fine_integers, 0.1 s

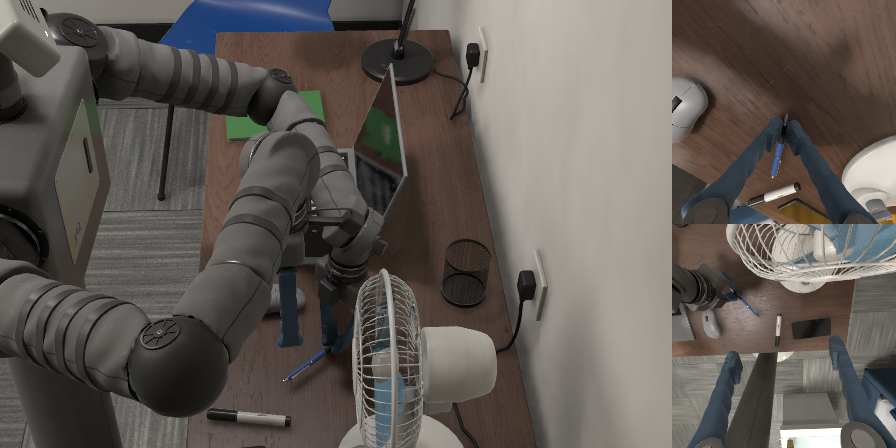R 400 -115 321, 0 0 -100, 19 -98 0, 124. L 469 53 33, -9 -10 -99, 71 -70 0, 7. Camera 493 -1071 1406, -2 72 -70, 100 4 1
39965,-11496,32107,-31269,-2998,1,12400,46853,5258,3304,28398,11886,-1915,689

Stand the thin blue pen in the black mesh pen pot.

39965,-11506,32103,-31270,-2997,0,12400,48972,6595,7616,29019,11840,-16,15
